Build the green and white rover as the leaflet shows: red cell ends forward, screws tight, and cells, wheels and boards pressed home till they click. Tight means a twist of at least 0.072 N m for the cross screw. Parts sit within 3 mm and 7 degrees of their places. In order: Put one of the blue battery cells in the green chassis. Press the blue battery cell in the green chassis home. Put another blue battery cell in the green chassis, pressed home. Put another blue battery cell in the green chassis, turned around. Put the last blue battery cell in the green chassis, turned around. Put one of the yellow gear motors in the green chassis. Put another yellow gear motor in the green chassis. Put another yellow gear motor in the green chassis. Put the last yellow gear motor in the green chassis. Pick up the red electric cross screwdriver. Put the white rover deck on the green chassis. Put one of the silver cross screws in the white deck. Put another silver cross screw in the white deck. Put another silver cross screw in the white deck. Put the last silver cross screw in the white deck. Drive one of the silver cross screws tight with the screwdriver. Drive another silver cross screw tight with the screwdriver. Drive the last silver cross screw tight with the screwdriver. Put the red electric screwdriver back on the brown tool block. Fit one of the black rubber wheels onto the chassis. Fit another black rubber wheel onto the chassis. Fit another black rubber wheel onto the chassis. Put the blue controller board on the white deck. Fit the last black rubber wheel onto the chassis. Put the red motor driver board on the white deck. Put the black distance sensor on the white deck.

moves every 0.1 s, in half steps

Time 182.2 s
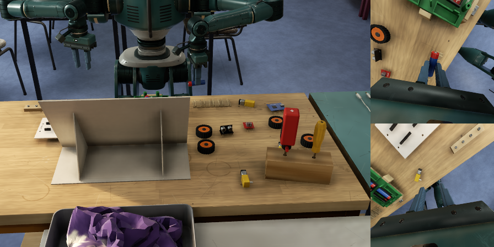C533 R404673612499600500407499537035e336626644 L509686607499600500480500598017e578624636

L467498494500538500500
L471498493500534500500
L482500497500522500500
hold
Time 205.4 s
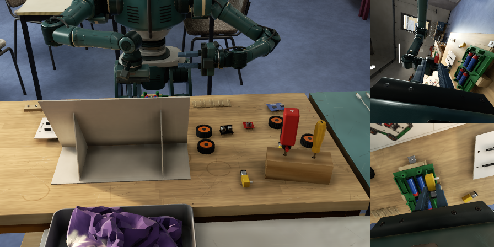C533 R455689575500600500400500495018e386636605 L492660600400500495500600500030e585668668

R500534500
R502522500
R502510500
hold
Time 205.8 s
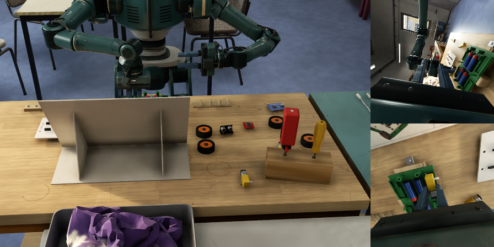C533 R455694575500600500400500495018e386638605 L492660600400500495500600500030e585668668

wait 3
R500504502
R500508502
R500512502
R500512500
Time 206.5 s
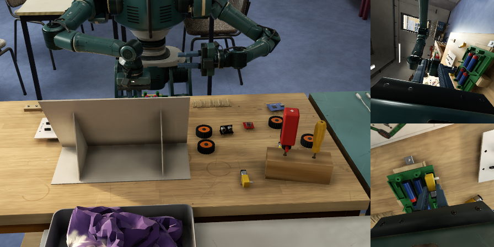C533 R455696576500600500400500495018e386639605 L492660600400500495500600500030e585668668

R500514500
R500514500
R500514502
R500514500
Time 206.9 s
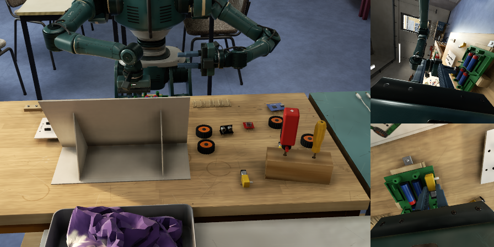C533 R455699576500600500400500495018e386640606 L492660600400500495500600500030e585668668

R500512500
R500508498
hold
hold
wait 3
